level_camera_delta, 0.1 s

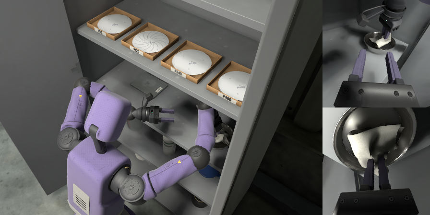R 232 1038 772, 34 94 -4, 79 -27 55, 8. L 40 986 825, 100 5 -5, -5 -1 -100, 37. Camera 1110, 0 75 66, 100 0 0

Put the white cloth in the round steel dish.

R505486504500498489499 L500500500
